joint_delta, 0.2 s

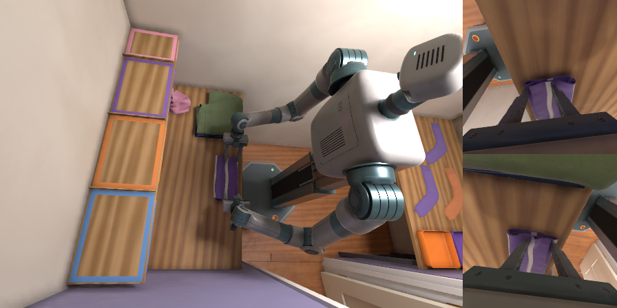R joints -6 10 -18 110 34 -90 113, 377 -72 32, 0 47 -88, -100 -1 0, 61. L joints -8 16 -13 110 41 -89 109, 373 138 31, 0 -47 -88, 100 0 0, 62. Torso joints 939. Base. Camera 577 339 1202, -16 -35 -92, -98 -1 17

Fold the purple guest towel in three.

R482502498516495503502497 L480502501517496504501498 B500500500
